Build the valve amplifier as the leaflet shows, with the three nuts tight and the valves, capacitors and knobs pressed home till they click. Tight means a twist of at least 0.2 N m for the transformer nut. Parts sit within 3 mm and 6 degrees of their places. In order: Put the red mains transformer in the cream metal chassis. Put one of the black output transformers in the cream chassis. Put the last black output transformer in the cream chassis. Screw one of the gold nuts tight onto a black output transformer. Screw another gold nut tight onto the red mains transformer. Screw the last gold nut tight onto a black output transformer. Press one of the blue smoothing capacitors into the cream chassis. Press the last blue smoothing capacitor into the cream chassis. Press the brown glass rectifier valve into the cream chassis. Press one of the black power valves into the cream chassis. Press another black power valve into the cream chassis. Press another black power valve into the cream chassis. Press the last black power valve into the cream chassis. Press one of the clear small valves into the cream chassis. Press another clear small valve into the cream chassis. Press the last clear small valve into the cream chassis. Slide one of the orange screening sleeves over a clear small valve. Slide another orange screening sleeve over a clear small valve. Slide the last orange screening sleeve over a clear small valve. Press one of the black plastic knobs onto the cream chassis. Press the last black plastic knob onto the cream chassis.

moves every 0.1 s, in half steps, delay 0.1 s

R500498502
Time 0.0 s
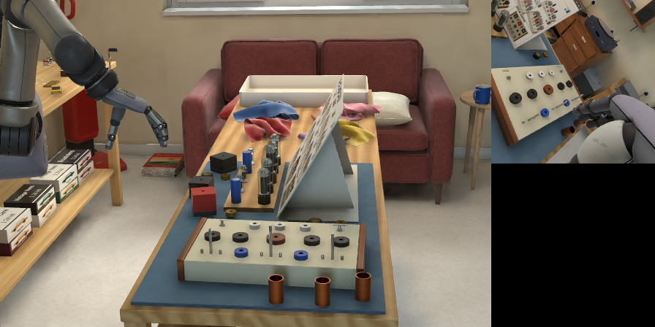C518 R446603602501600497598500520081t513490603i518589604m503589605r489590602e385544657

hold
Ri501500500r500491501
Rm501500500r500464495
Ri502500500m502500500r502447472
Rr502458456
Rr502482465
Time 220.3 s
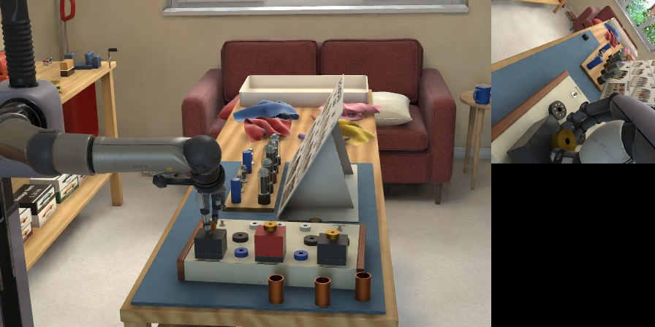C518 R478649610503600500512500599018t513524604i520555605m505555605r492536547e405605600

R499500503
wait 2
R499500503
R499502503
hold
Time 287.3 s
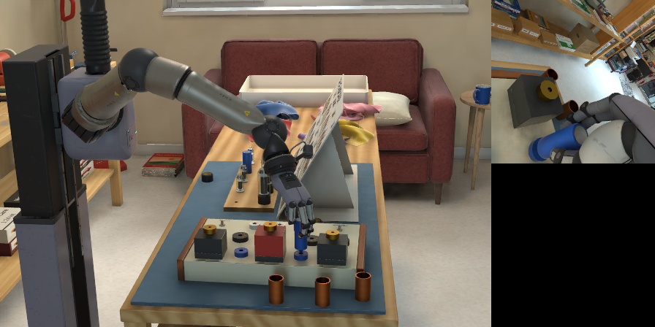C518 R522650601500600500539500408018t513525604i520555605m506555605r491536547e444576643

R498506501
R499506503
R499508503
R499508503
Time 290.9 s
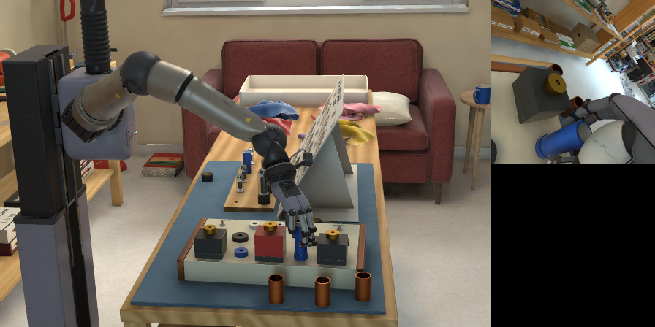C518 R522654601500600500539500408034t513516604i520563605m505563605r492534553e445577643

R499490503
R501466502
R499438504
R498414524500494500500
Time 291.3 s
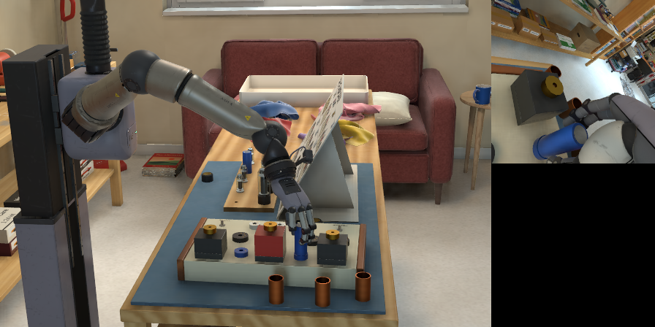C518 R522652601500600500539500408035t512516604i520563605m505563605r492534555e445577643

R490410552500486500500e458452508
R483428586498480501500e452446514
R477456613498476501500e454446520
R474480629501476502500
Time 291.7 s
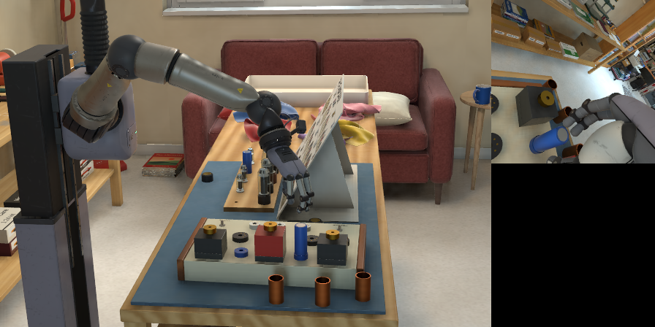C518 R520638611500600499547499412035t512516604i520563605m505563605r492534555e439569644

R476494635501474502500
R478500636501474502500e480460534
R481504637501474502500e487466536
R481502637501476502500e491470537
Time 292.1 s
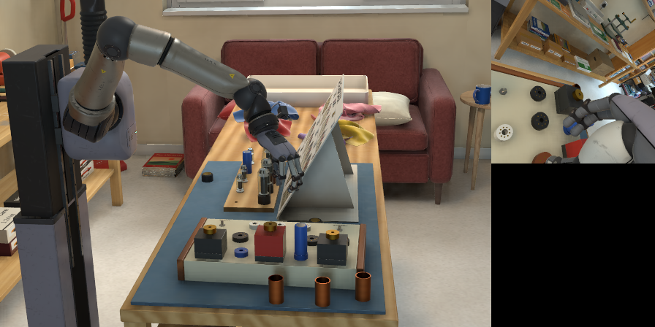C518 R517637633500600499560499420035t512516604i520563605m505563605r492534555e433561650

R479502638501476502500e493470541
R476498641500474500500e494470544
R474500642500474500500e497472547
R476498641500474500500e501476548
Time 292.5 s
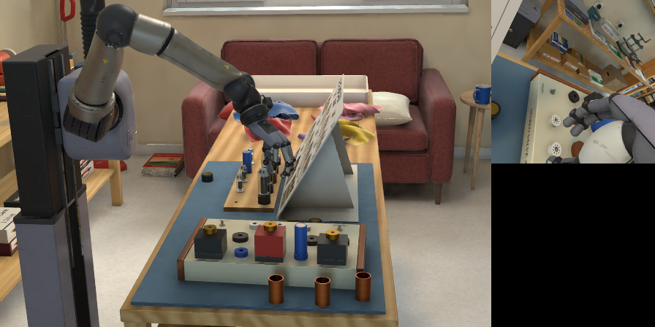C518 R513637657500600498571499430035t512516604i520563605m505563605r492534555e432555658

R477500639501476502500e506480549
R478500636501476502500e508484550
R478500634501474502500e509486552
R476498635501474502500e509486552
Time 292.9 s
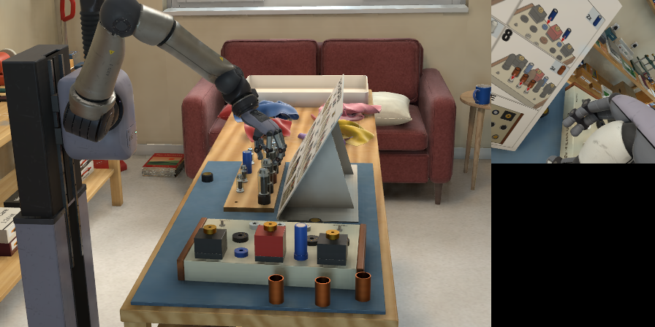C518 R509637681499600498581499441035t512516604i520563605m505563605r492534555e433551666

R474498635500474500500e510488554
R474498635500474500500
R476500635500474500500
R478500634501476502500
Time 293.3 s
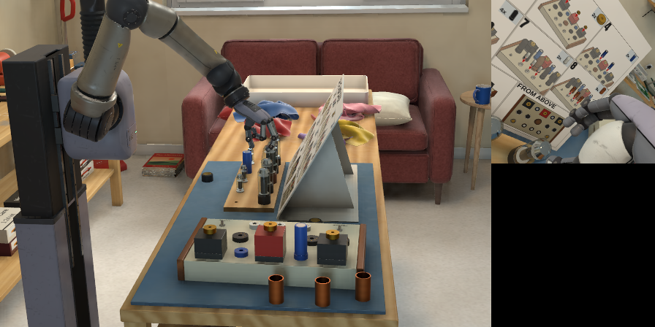C518 R505637704500600497589499454035t512516604i520563605m505563605r492534555e434549676

R475502633501476502500e516502560
R476504635501476502500e520508561
R476508637500474500500e522512564
R476514637500474500500
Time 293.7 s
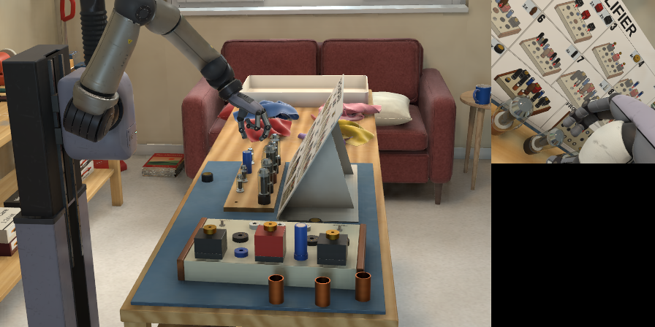C518 R501638727499600497595500468035t512516604i520563605m505563605r492534555e437549688

R475522633500474500500e525520574
R476530624500476500500e538530561
R480542608502478499500e550540547
R487552574502484499500e553544531
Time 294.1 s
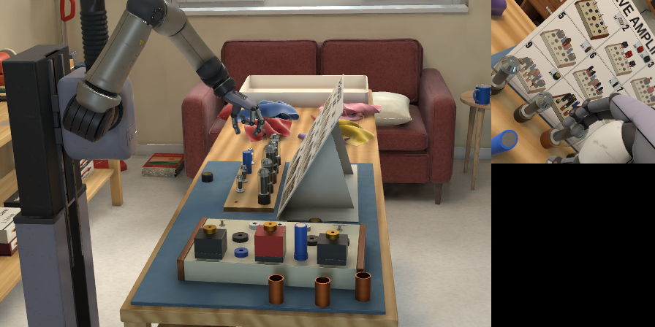C518 R497642750500600496598500482035t512516604i520563605m505563605r492534555e442552700

R494556538502490499500e539536523
R498540513
hold
R498504501500498500500
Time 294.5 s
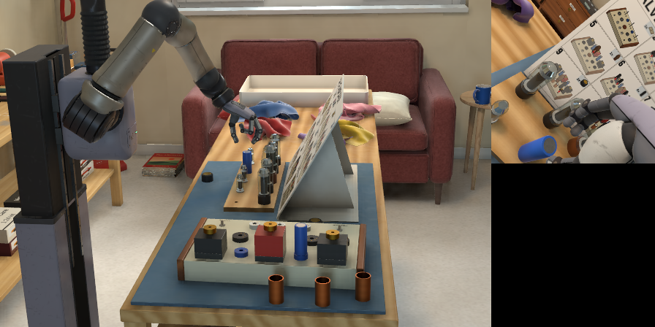C518 R496650757500600497599500488035t512516604i520563605m505563605r492534555e449559705

hold
hold
R504510499501500502500t500497500i500503500m500503500
R505520496
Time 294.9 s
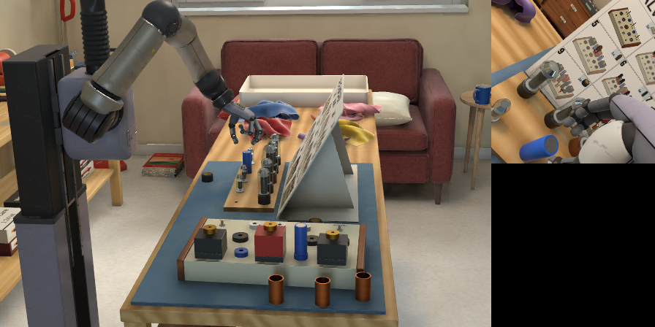C518 R496650757500600497599500489035t512516604i520563605m505563605r492534555e449559705

R506534498e522520503
R502542499e532528500
R498548501e541538497
R497550499e539538497
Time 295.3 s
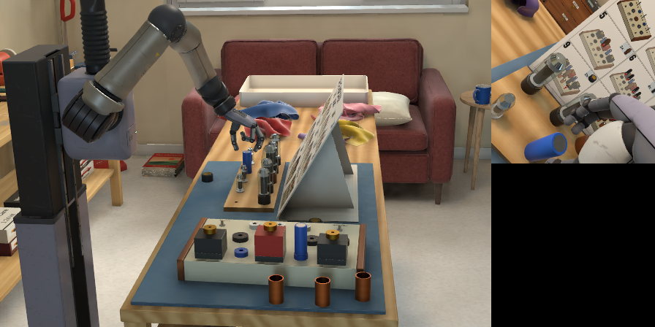C518 R497656757499600497599501489040t512513604i520566605m505566605r492534555e452562706

R497540499e529530499
R497526499e516520503
R498512501
hold
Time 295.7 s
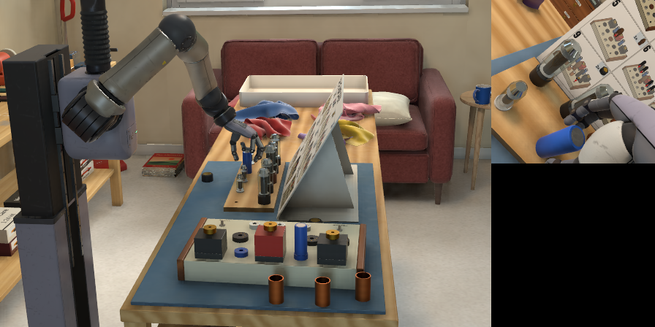C518 R497663757499600497599501489040t512513604i520566605m505566605r492534555e458567706

hold
R500500500
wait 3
R499500498
hold
hold
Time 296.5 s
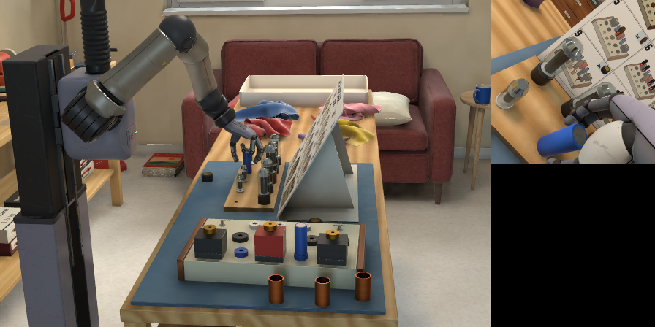C518 R497663757499600497599500489040t512513604i520566605m505566605r492534555e458568706

hold
Rt500505500i500496500m500496500
Rt500512500i500488500m500489500
Rm500489500
Rt501503500i499500500m500499500
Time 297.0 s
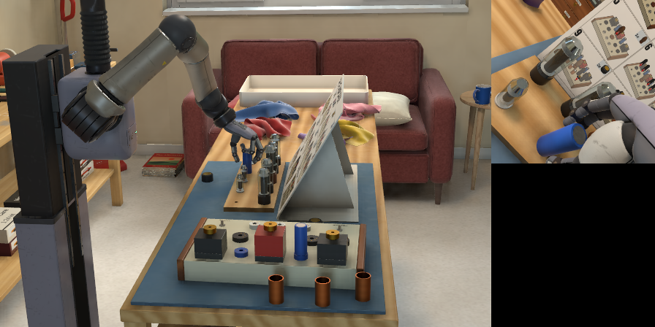C518 R497663756499600497599500489031t512518604i520561605m505561605r492534555e458568706

Rt501509498i499498499m500497499r500500499
Rt502516495i499493498m500494497r500500497
Rt502518494i499490498m500491497
R500492500i499490498
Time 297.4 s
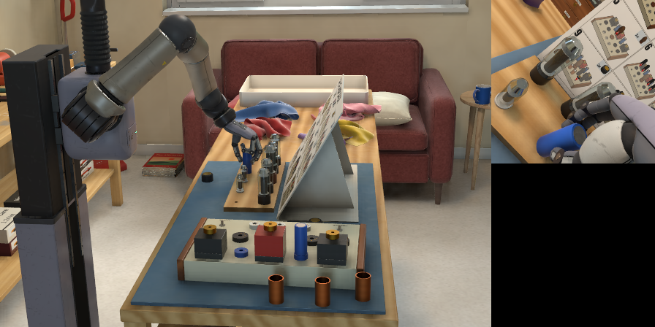C518 R497663756499600497599500489019t513525604i520557605m505556605r492534554e458568706

R500480500r500500498
R500460500m500492497r500500498
R500448500t501516495i498490497r500500498
R498458501
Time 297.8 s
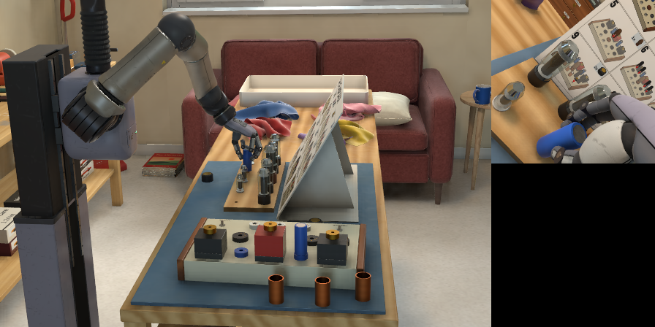C518 R497661756499600497599500489018t513526603i520557605m505556604r492534551e457566705

R498476501r500501498
hold
hold
Rr500501498
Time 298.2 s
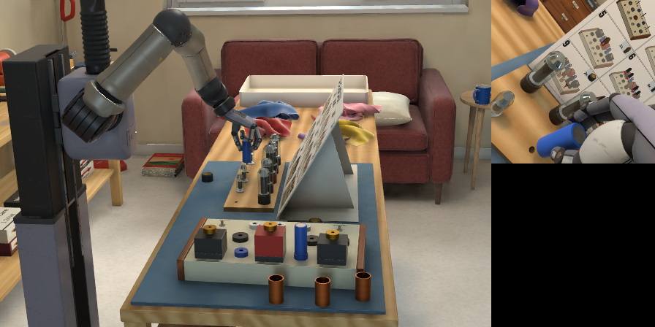C518 R497655756499600497599500489018t513526604i520556605m505555604r492535549e455564702

R499496496
R501474478500492500500
R501450453500484500500e484472427
R499432422502478499500e471464389
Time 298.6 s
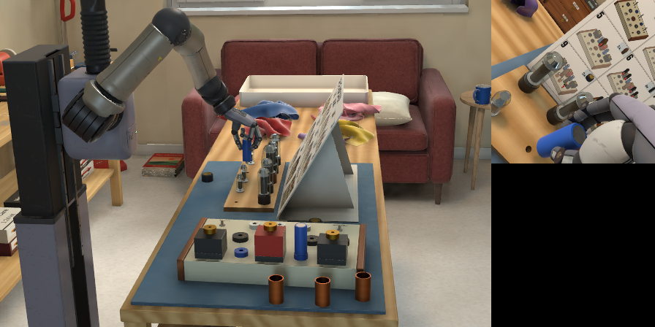C518 R497653755499600497600500491018t513526604i520556605m505555604r492535547e455563701

R495430398502474499500e460466364
R495436384500472500500e450476352
R494442377500470500500
R496454375500470500500
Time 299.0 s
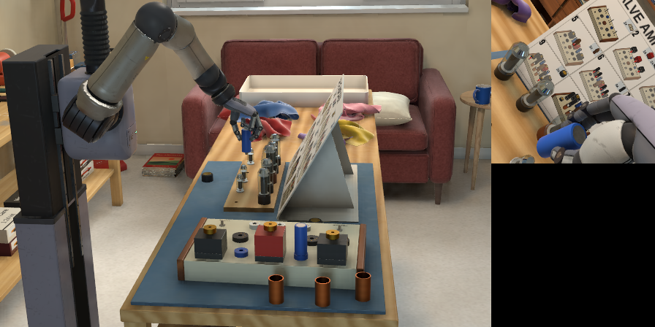C518 R497642737500600498600500506018t513526604i520556605m505555604r492535547e449557680

R498462374500470500500
R496474370500470500500e427546354
R497482366500472500500e422566357
R497490366500472500500e421582366
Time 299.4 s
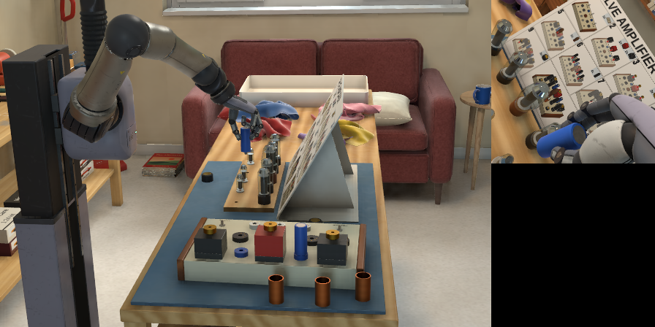C518 R496635715501600499597500524018t513526604i520556605m505555604r492535547e437560654

R497494366498470501500e419594384
R496498368498470501500e420604400
R494500371498470501500e423612416
R494502371500470500500
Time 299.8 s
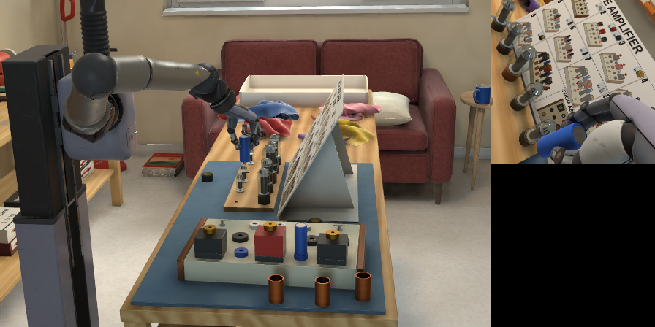C518 R496634692501600499591500541018t513526604i520556605m505555604r492535547e423576632

R494502371500470500500
R495502367498470501500e448602465
R496502362498470501500e461588477
R498502361498470501500
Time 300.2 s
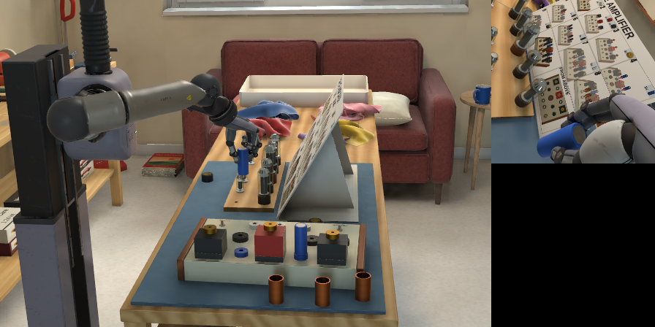C518 R495635669501600500583499556018t513526604i520556605m505555604r492535547e411595622

R500500361498470501500
R501498365498470501500
R500498367498470501500
R500498369498470501500
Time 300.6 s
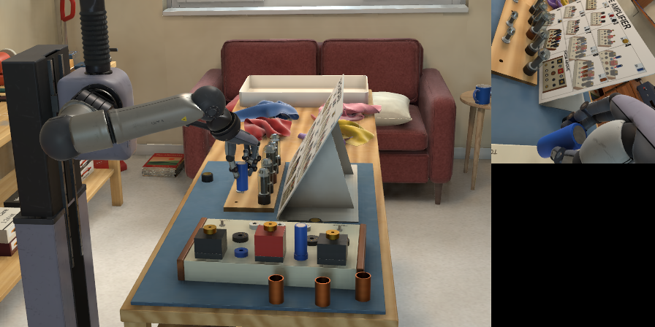C518 R495635645501600500571499570018t513526604i520556605m505555604r492535547e407604620

R498498370498470501500
R498498368498470501500
R496502370498470501500
R497522385498472501500
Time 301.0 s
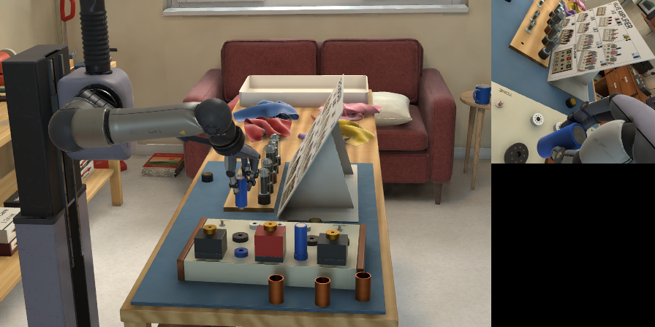C518 R494636622501600501558499582018t513526604i520556605m505555604r492536547e411600621

R498544408498474501500
R498560444498482501500
R497562473498490501500
R497544492
